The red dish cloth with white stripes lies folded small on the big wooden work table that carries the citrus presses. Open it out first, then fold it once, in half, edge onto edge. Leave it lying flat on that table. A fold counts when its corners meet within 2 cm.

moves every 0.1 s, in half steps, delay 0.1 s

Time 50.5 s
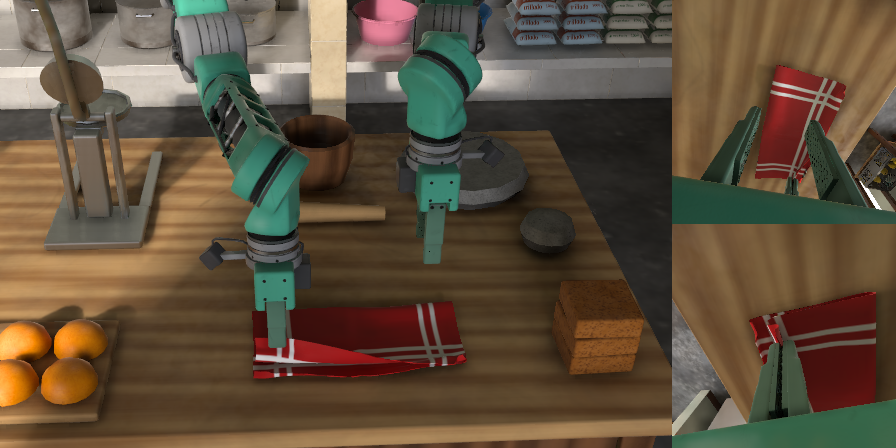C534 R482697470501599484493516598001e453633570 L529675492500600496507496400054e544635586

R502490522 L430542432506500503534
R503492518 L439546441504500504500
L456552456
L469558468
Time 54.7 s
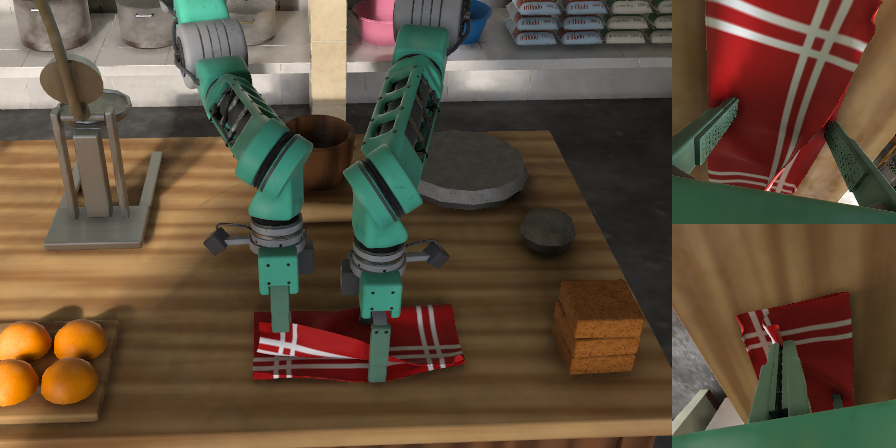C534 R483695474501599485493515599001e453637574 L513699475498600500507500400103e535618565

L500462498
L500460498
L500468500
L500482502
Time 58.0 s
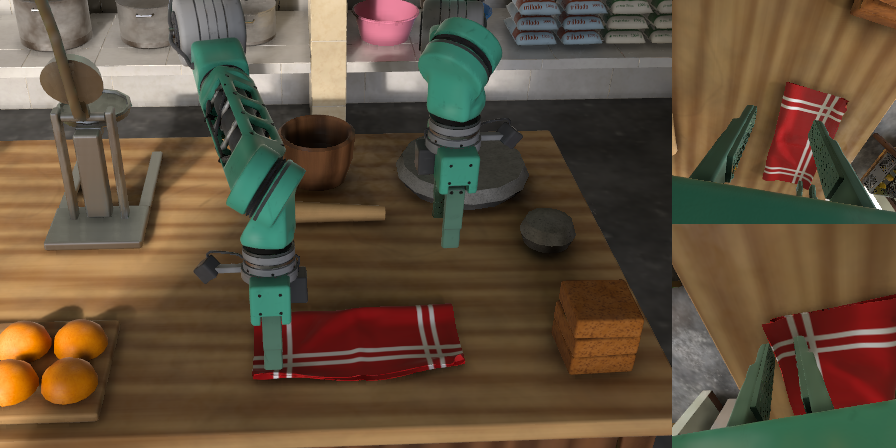C534 R481697463501599484493516599024e454623563 L537670499500600500507500400060e546634589

R494438527502500500509
R490436551506500499500
R486438573510500501517
R483438588512500501500
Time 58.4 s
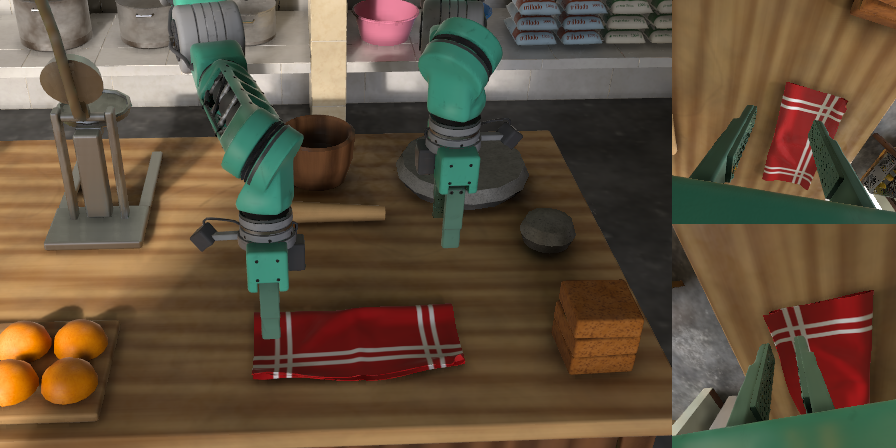C534 R480686468502599485493515599024e453629568 L537670498500600500507500400060e546634589

R485440588512500501523
R485446580510500501500
R489456565508500501511
R492468549508500501500 L500500500
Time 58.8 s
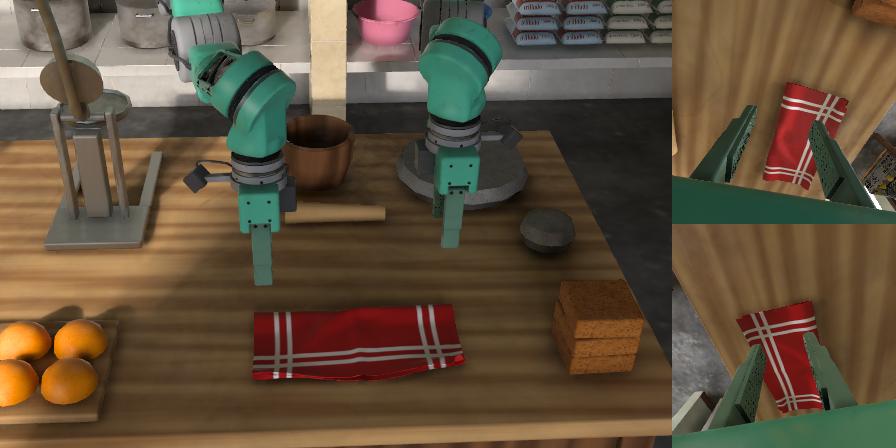C534 R477675484501600491493509599047e450636577 L537670499500600500507500400060e546634589

R495482531
R497492512
hold
hold
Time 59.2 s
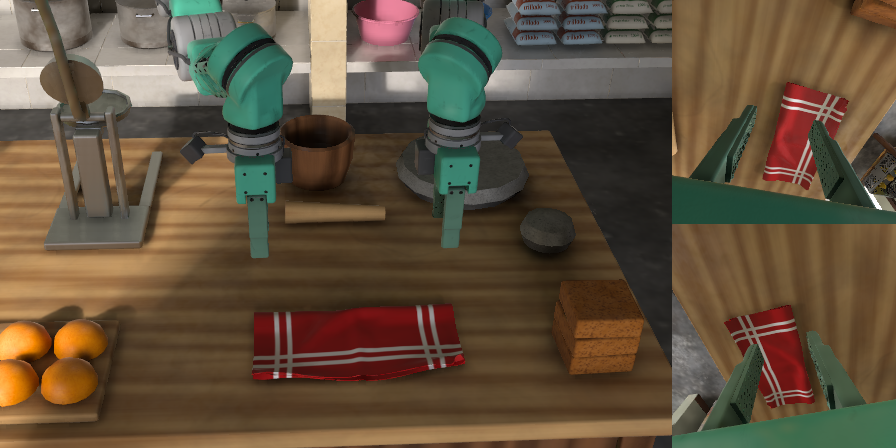C534 R476670490501600494493506600050e449637580 L537670499500600500507500400060e546634589

hold
hold
hold
hold
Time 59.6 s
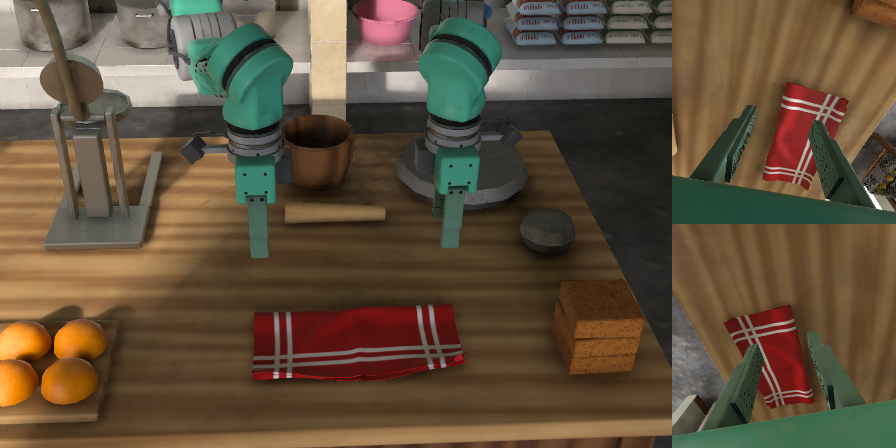C534 R476670490501600495493505600050e450637580 L537670499500600500507500400060e546634589

hold
hold
hold
hold
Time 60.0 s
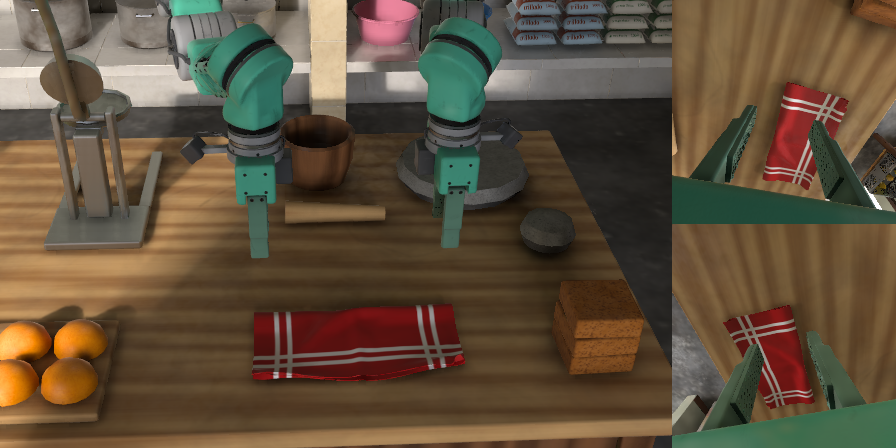C534 R476670490501600495493505600050e450637580 L537670499500600500507500400060e546634589

hold
hold
hold
hold
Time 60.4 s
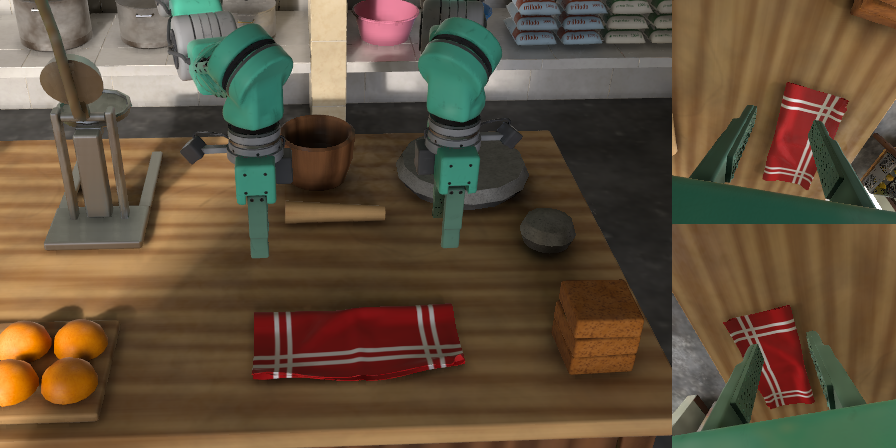C534 R476670490501600495493505600050e450637580 L537670499500600500507500400060e546634589

done
